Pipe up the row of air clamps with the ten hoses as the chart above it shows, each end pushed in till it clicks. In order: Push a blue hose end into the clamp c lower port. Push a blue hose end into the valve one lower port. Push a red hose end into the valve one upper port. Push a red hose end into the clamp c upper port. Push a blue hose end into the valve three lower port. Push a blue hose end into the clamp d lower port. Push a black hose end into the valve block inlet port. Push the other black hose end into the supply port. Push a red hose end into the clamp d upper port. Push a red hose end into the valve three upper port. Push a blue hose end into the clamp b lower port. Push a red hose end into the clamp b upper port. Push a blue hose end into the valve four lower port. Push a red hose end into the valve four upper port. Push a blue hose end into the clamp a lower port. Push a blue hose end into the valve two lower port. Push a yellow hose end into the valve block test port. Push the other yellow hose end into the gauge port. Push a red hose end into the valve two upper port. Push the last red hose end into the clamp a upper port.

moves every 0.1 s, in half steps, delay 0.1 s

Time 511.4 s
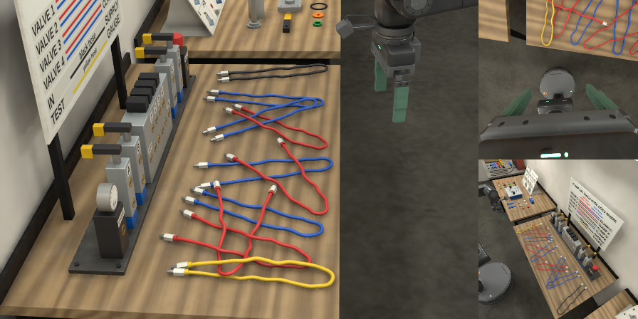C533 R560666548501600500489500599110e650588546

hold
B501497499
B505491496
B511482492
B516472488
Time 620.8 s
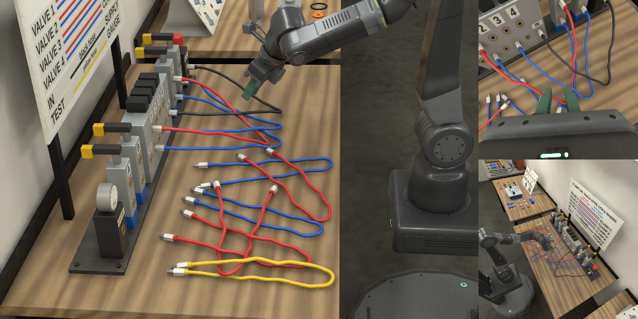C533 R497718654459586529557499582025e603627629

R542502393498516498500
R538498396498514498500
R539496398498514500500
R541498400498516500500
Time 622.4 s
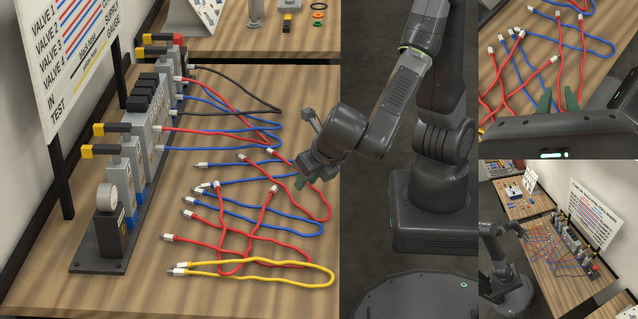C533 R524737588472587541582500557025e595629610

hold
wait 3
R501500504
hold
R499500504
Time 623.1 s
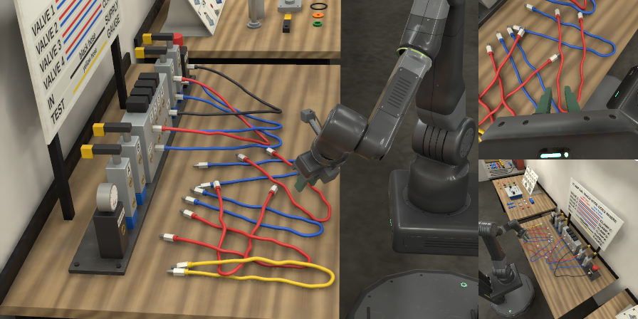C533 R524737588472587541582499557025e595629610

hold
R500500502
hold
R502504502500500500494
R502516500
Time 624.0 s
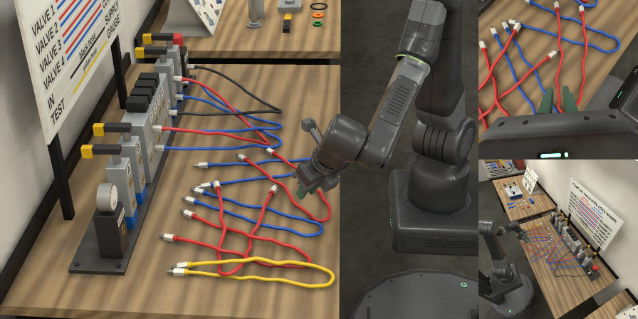C533 R525745588472587541582499557019e591631604

R500538502
R502528502
R500518502
hold
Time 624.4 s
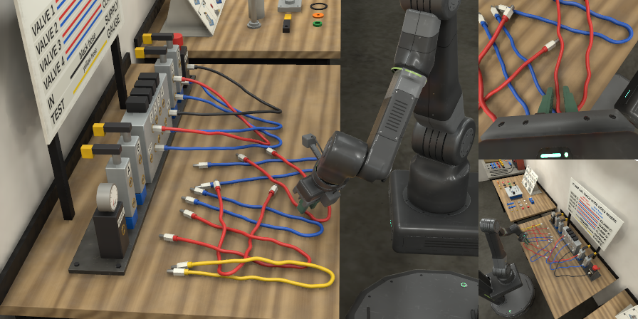C533 R525753587472587541582500557019e588633601

hold
R502498502500500500481
hold
hold
hold
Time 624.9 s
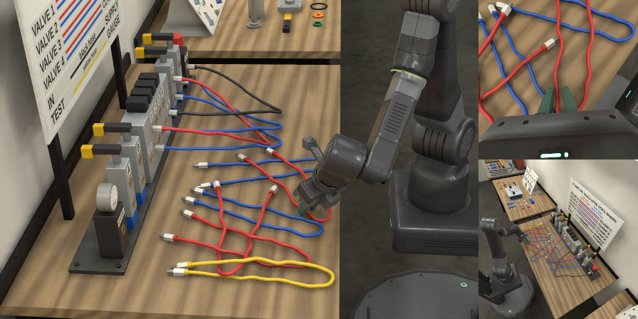C533 R525754588472587541582499557019e587633600

hold
hold
hold
hold
R500486502
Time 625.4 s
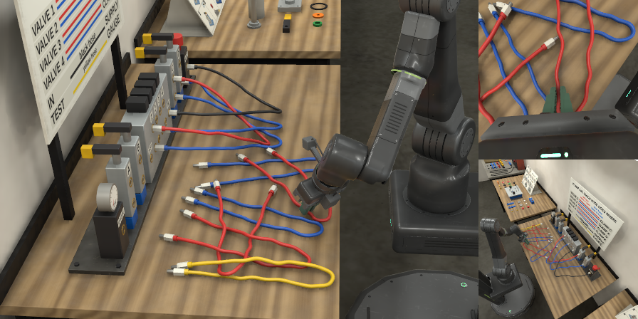C533 R525754588472587541582499557007e587633600

R500470502498498500500
R503450504496498499500
R503438508493498495500
R506428511487494490500
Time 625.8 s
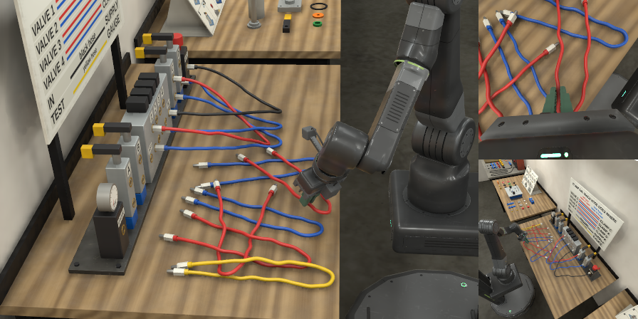C533 R525744588473589537581500558007e593630608

R508424515480490485500
R509418519475486479500
R509416521472484475500
R510416527472484473500
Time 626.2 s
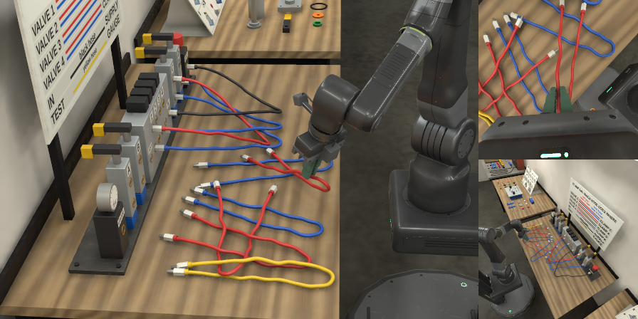C533 R527727592484597519575500566007e605627624

R509418535474480475500
R508424547479474479500
R510432559485468482500
R511446569492462489500
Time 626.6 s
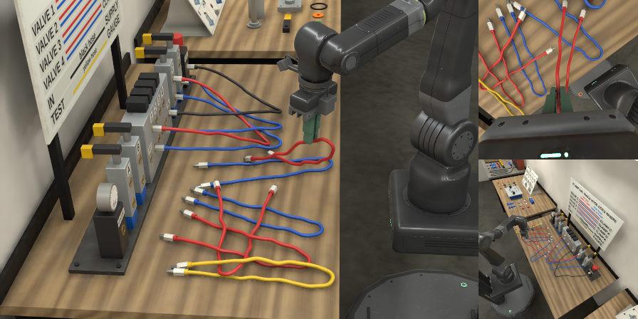C533 R529711601498600501561500579007e613627632

R512458575497456494500
R515464581502454498500
R515464585502454498500
R513464585502454500500
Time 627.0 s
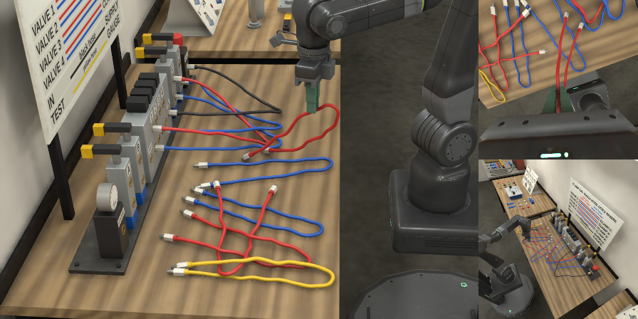C533 R531702618501600499532501595007e621627634

R512466585502454500500
R509466584502454500500
R507468584502454500500
R507470584504454499500
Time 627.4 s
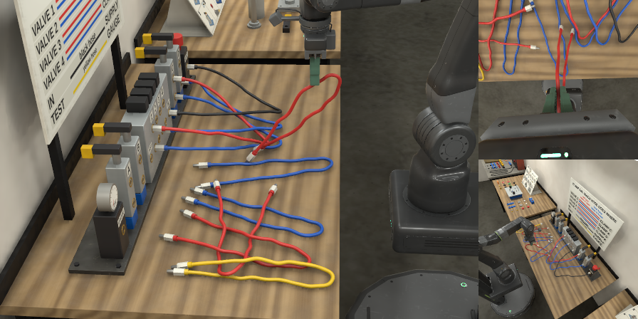C533 R534695636501600499498501600007e626628632

R507472584504456499500
R509480584502456500500
R513490585502454500500
R516504587502454500500
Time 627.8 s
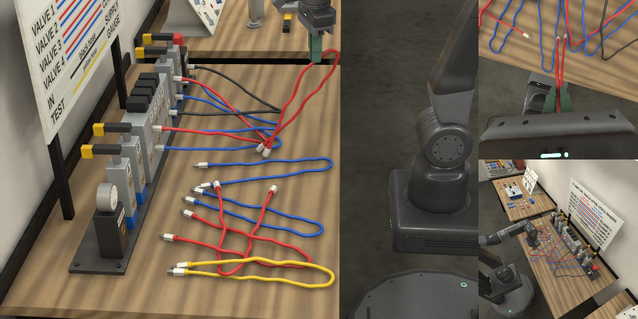C533 R536690653501600499465501594007e625627628

R518516586504454499500
R520524588504454499500
R522530588502454500500
R520534588502454500500
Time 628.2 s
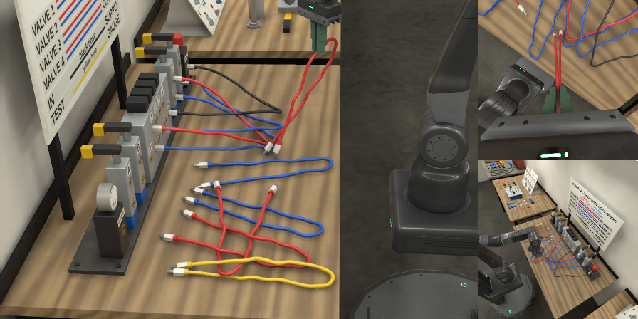C533 R540694672500600500436500577007e620627626

R518536586502454500500
R516536587502454500500
R516536589502456500500
R514536589504458499500
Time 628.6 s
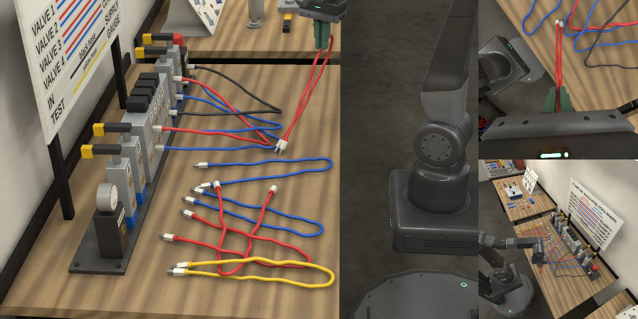C533 R543701688500600499416500554007e613627628

R514540587504460499500
R513548581502466500500
R512556571502472500500
R512566561502480500500
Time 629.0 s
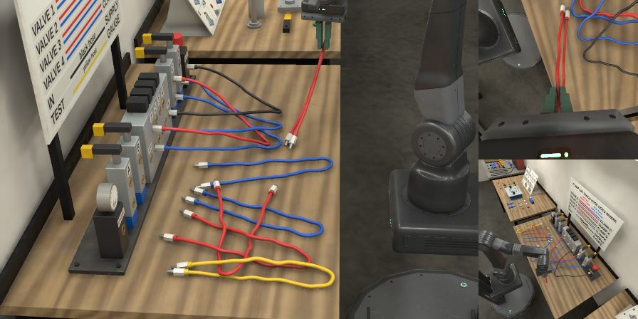C533 R546710706499600500405499530007e604627636

R513572555502486500500
R509574555502490500500
R507572555502492500500
R507572554502492500500
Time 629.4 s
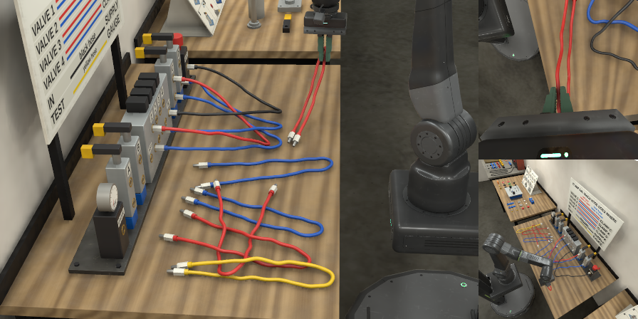C533 R548727720499600500402499519007e593630649

R509572553502490500500
R509572551502490500500
R508572547502492500500
R507566535502494500500
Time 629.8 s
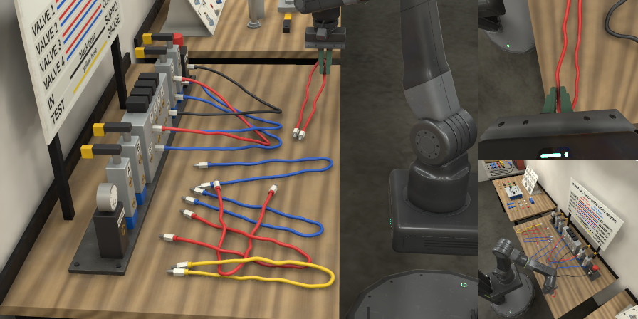C533 R550743731500600500401500512007e585634662

R505560524502496500500
R506546511
R505530505
R502514500
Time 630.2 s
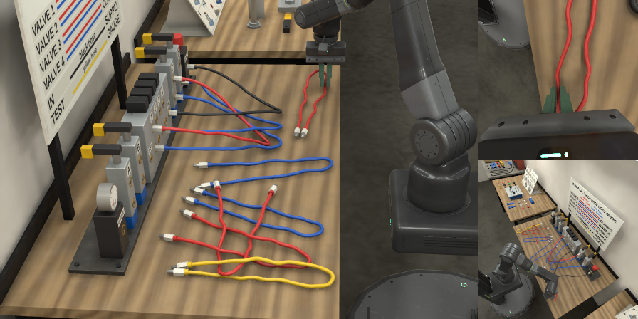C533 R551753735500600501401500510007e581638668

hold
hold
R500502498500500500515
hold
hold
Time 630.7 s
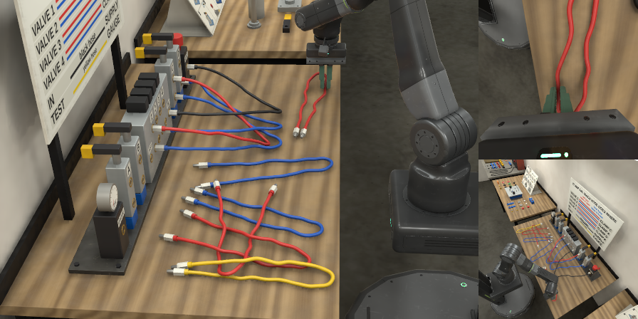C533 R551754735499600501401499510008e581638668

hold
R500494498
R502486498
R504474497
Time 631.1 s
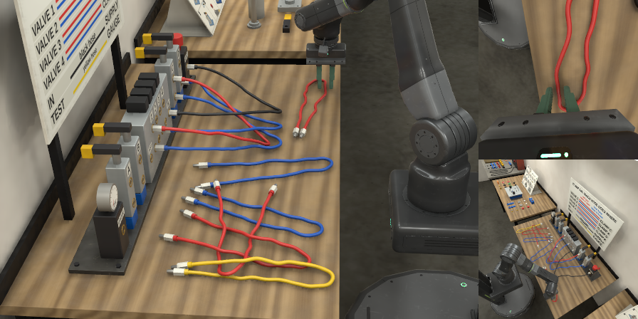C533 R551753735500600501401500511022e581638668

R503456494
R498442484498500500504
R488438457490502501500
R478444430484504502500
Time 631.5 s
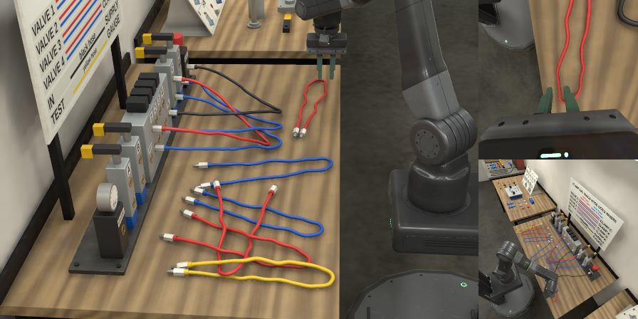C533 R550742730499600498401499511022e585634662

R472462411478504503500
R466478400476506503500
R464490396474506503500
R463494394474506503500
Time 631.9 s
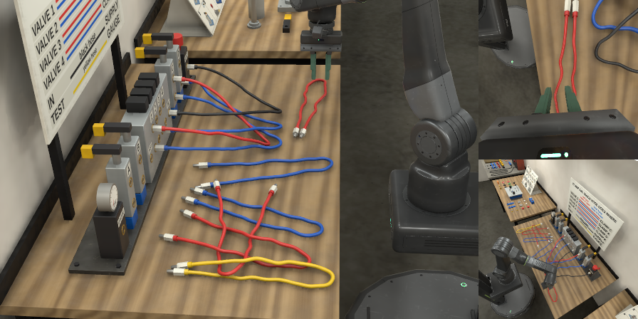C533 R543736710497598482401499515026e588632654

R464494396472506504500
R462492396473506506500
R462496398475506505500
R465500402476506505500
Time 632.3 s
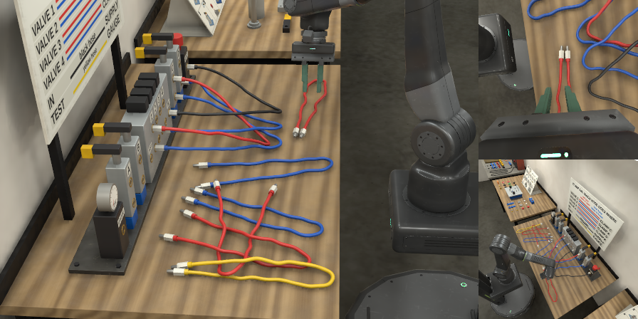C533 R536735689493593464402500519026e588630649

R470502415478504505500
R476502429482504504500
R483502450488504504500
R490500469492502501500
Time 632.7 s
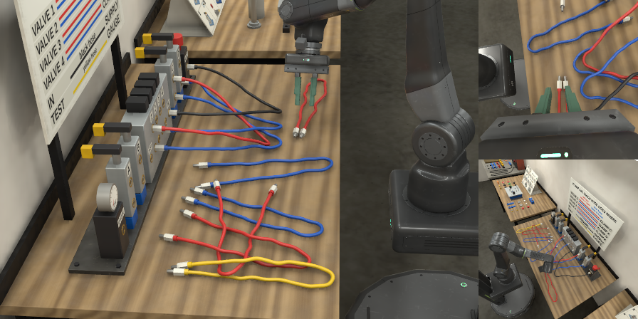C533 R531736675489588454402500522026e588630646

R496498484
R497500492
hold
hold
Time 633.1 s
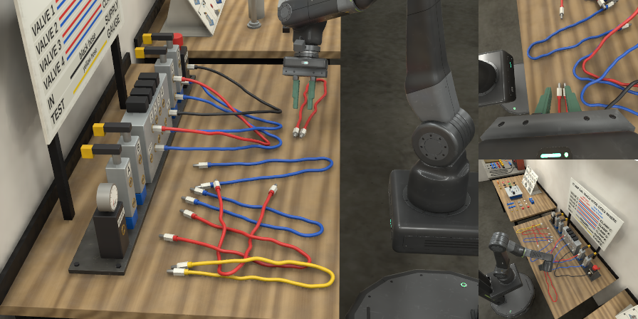C533 R530736672489587452403500522026e588630646

hold
R502498500
hold
R504498497
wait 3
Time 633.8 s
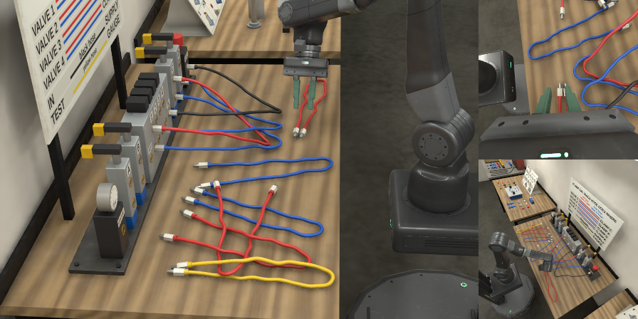C533 R530736672489587452403500522026e588630646

R497506508
R493512521
R489520538
R488528548
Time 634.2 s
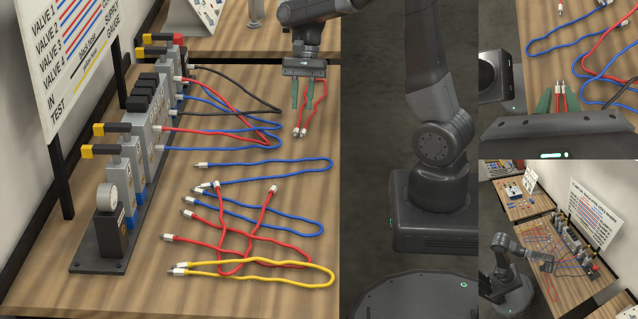C533 R529737675489587452403500522026e586631647

R488536548500500502500
R491542540
R495540525
R497536510
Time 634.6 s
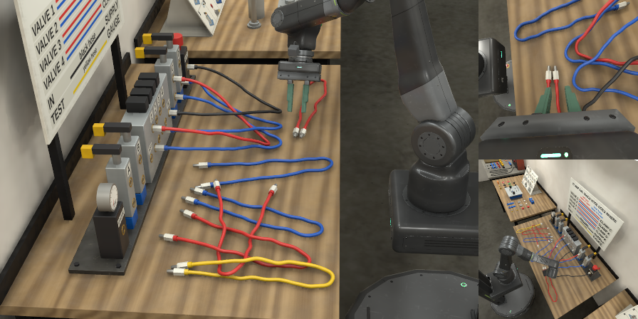C533 R526747685489587452403500522026e577636658

R500528502
R502524498
R500522498500498500500
R500518498500494500500
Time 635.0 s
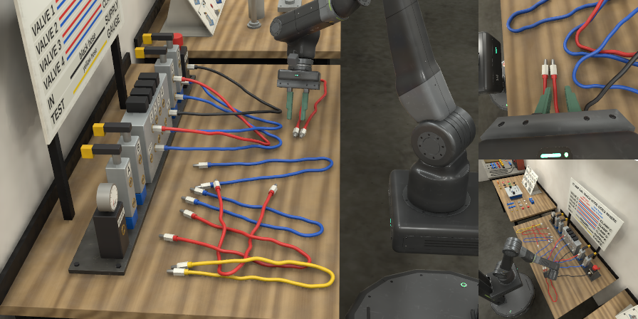C533 R526752685489587452403500522026e575637660

R500510500500490500500
R500502500500486500500
R498500498500484500500
R497498494502482500500
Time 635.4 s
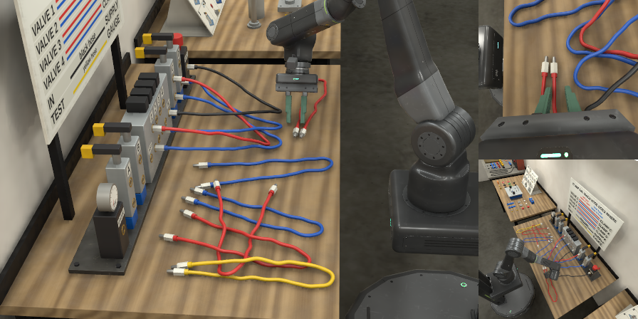C533 R526754685494587451401500512026e571639662

R494498485
R490498473500496500500
R491498465
R491500465
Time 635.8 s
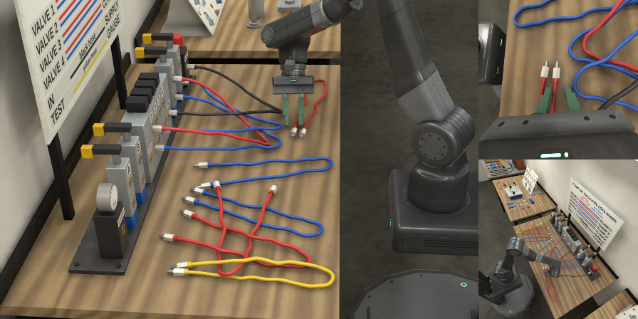C533 R524754681496587451400500507026e570639659

R492500469
R493498477
R496500484
hold
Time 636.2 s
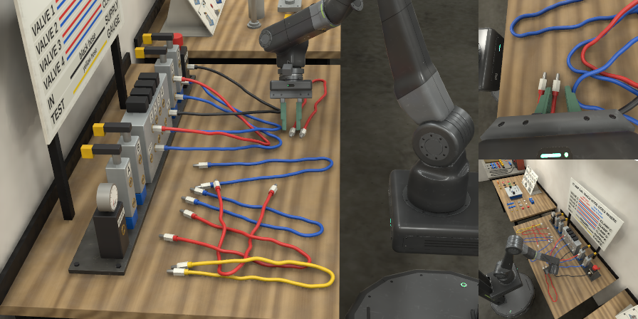C533 R522754676496587451400500507026e570638657

hold
hold
R502498498500504500500
R503498496500506500500
R503500494500506502500
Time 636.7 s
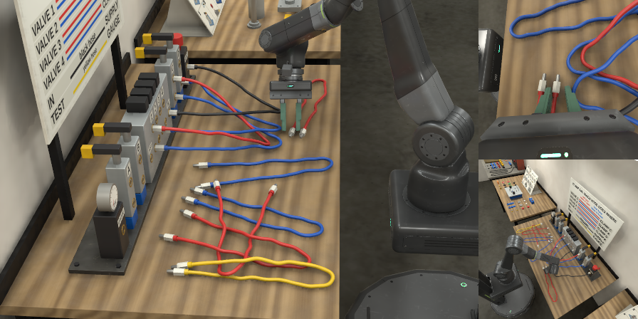C533 R522754676496587451400500509026e571638657

R503502496500506502500
R503500496500504500500
hold
hold
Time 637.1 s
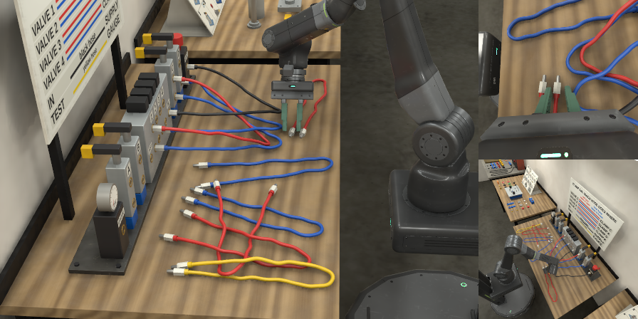C533 R523754675493587451401499512026e571637656

R502500498500500500474
hold
hold
hold
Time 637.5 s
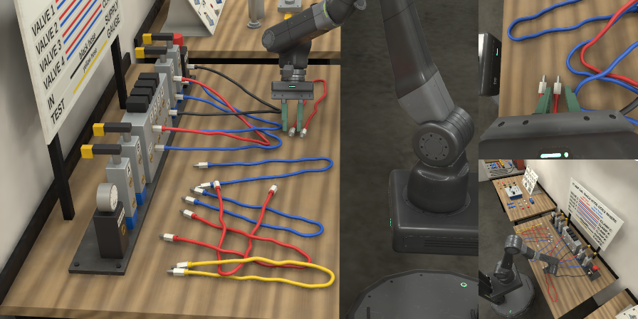C533 R523754675494587451401500512026e572637656

hold
hold
R500494498
R502484498
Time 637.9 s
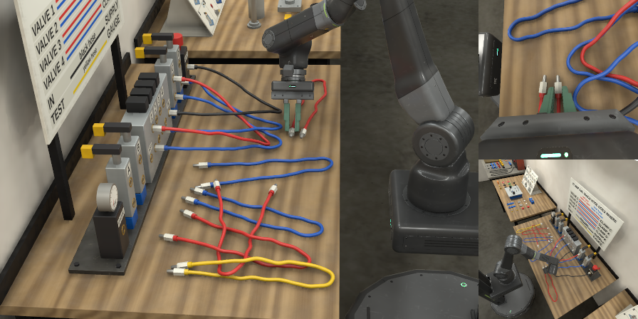C533 R523754675494587451401500512015e572637656

R502468498
R502454498
R502454498
R502464500
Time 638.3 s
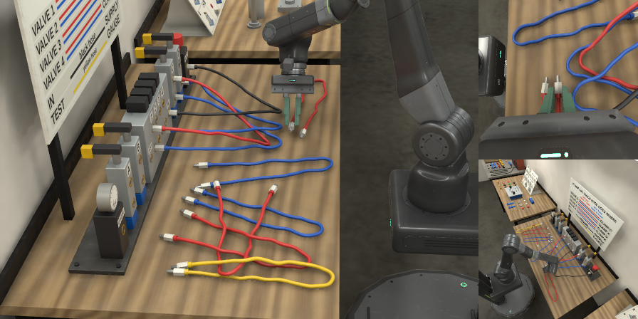C533 R523747675493587451401500512015e576635653

R502478502
R500488502
hold
hold
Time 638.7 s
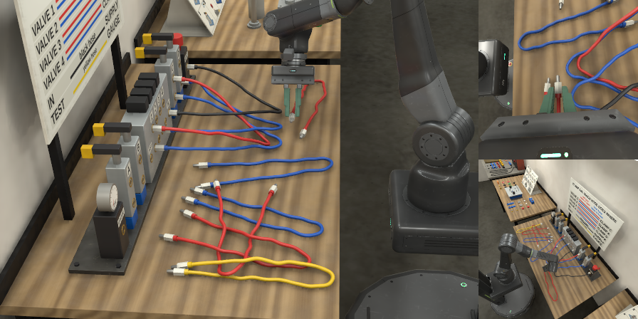C533 R523743675494587451401500512015e578634652

hold
hold
R502500498
hold
R500500498
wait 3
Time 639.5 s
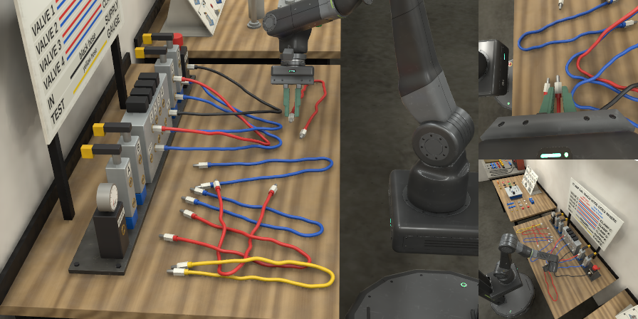C533 R523743675494587451401500512015e577634652

R496492499500506500500
R486482502498514500500
R477472507498522500500
R467464510496530503500
R454450516496540503500
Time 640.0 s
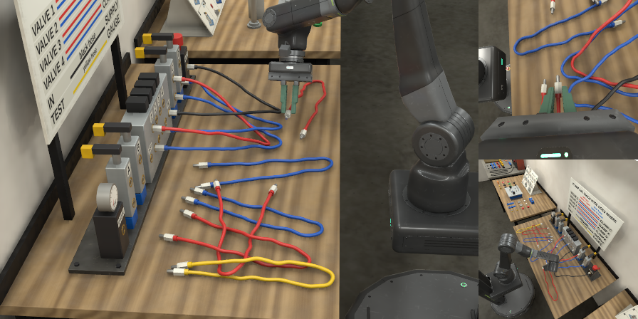C533 R520740676489586451402500522015e579634652

R444442522494546503500
R439440528494550503500
R436444537495552505500
R433446545497554504500
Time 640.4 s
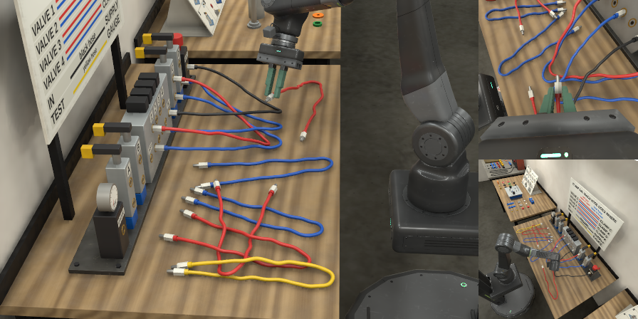C533 R508728681472584454415500552015e582632650

R430448550497554504500
R423458559497552504500
R418468566497552506500
R417472574499552506500
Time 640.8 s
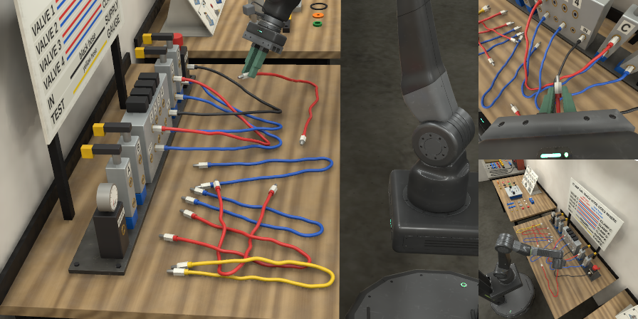C533 R490717693452582468445500584015e579633652

R420474577501552504500
R424490579502552500500
R432508576501552494500
R447528568502550488500
